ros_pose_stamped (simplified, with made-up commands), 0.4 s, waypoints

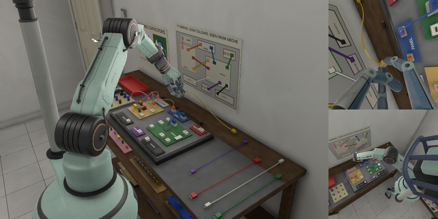R 576 323 141, 43 -24 -87, -47 77 -44, 21, tips 0 28 101, 14 4 147, -13 3 146. Base. Camera -134 -715 758, 43 76 -49, 84 -53 -8
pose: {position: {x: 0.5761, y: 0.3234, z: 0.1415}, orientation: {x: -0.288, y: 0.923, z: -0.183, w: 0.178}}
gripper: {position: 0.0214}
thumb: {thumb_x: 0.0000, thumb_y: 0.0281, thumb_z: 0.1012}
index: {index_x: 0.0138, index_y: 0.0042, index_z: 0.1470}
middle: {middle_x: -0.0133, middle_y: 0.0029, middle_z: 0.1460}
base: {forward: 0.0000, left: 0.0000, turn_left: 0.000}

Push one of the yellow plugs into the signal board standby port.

pose: {position: {x: 0.5325, y: 0.3028, z: 0.1460}, orientation: {x: -0.452, y: 0.793, z: -0.313, w: 0.261}}
gripper: {position: 0.0064}
thumb: {thumb_x: 0.0000, thumb_y: 0.0286, thumb_z: 0.1021}
index: {index_x: 0.0022, index_y: 0.0021, index_z: 0.1419}
middle: {middle_x: -0.0016, middle_y: 0.0011, middle_z: 0.1409}
base: {forward: -0.0001, left: -0.0001, turn_left: 0.000}
